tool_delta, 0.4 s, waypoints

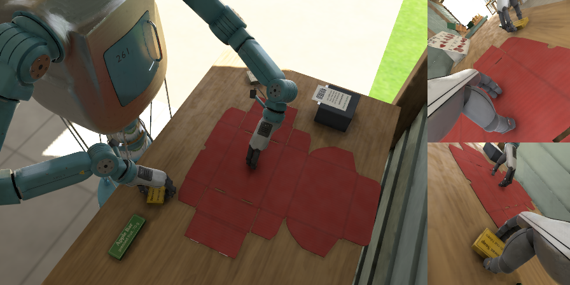R -169 891 460, 0 100 0, 100 0 -2, 45, tips 15 15 124, 21 75 125, 4 76 125. L 131 892 590, 0 100 0, 44 0 90, 58, tips 15 -10 125, 21 -83 125, 4 -84 125. Base. Camera 1689, 0 81 58, 100 0 0

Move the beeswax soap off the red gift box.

R495500482501500502484t501511499i500493499m500495499 L502501506500500500501t501500500i501500501m500500500 B500500500
